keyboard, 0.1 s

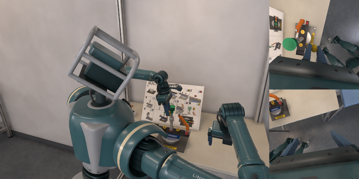R 332 540 657, 17 92 35, 90 -1 -44, 110. L 153 572 993, 19 98 -7, -43 2 -90, 18. Base. Camera 1644, -2 39 92, 100 6 0

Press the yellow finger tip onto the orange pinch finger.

L> d19 r3 w6 l1 x18
